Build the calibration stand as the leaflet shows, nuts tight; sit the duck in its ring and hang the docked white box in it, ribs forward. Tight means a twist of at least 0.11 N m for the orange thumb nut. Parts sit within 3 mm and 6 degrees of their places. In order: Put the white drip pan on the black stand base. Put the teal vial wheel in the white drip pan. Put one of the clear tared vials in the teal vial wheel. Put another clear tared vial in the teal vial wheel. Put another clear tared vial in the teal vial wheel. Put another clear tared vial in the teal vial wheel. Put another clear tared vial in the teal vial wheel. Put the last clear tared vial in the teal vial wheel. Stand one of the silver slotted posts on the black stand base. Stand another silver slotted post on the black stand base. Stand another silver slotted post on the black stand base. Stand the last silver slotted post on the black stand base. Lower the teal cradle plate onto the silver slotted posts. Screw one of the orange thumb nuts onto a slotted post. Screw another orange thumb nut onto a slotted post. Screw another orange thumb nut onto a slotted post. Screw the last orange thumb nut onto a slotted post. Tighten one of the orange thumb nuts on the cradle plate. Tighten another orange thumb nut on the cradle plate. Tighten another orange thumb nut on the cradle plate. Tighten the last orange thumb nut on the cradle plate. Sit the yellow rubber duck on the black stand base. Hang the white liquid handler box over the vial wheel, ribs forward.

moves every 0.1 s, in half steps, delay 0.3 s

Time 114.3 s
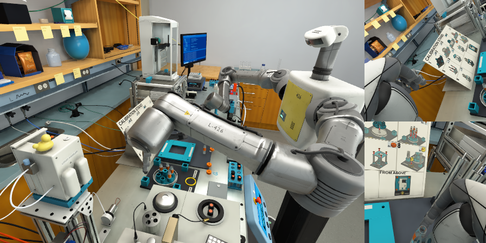C527 R519646519480597484437500578004t516535634i517563635m507548568r489547560e586581586 L471595376489597523544526414104t509510633i525388635m506387635r489387631e569562317

R457494395500494500500e425514408
R456492400500494500500e437514413
R452488401498494500500e442508409
R450486401499494502500e445502407
R446484400499494502500e448494402
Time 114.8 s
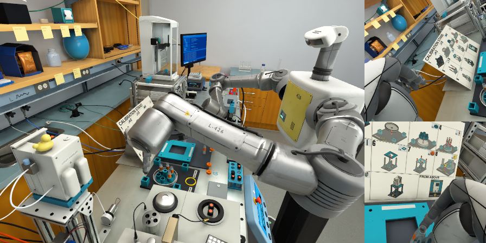C527 R509645491481597484433500575004t516535634i517563635m507549568r488547560e565588566 L471595376489597523544526414104t509510633i525388635m506387635r489387631e569562317

R446484400
R444486401498494500500t501511497
R442488403t501511497e468494399
R440492404499494502500t501511497e474492397
R440496404499494502500t501511497e478494390
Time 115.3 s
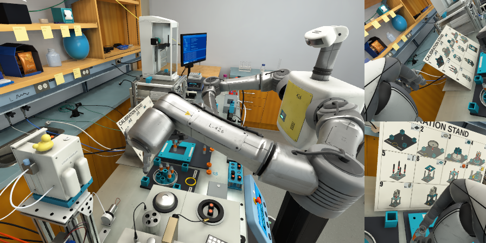C527 R495642465482597483430500571004t516535634i517563635m507549568r488547560e552588541 L471595376489597523544526414104t509510633i525388635m506387635r489387631e569562317

R447516414t501511497e488506398
R457544435t501511497e498520412
R472562464t501511497
R487564489t501511497
R497548505t501511497
